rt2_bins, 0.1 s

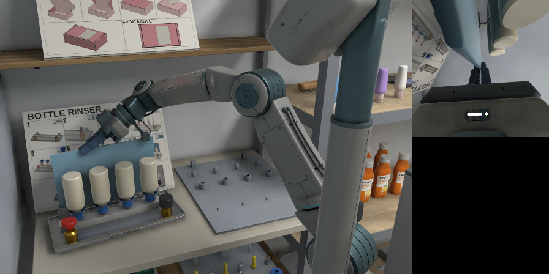R 546 466 209, -9 83 -56, -99 -10 0, 4. Base. Camera -456 498 633, 87 -33 -38, -35 -94 0

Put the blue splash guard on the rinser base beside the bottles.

0 128 128 127 128 128 128 255 128 128 128
